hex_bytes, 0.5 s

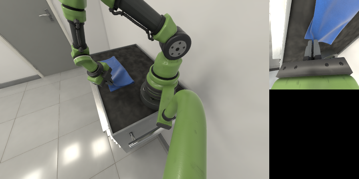R -132 335 323, 26 93 26, 38 -35 86, 3. Camera 401, 0 78 63, 100 0 0

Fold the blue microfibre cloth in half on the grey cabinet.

84870196A80C814813FFF
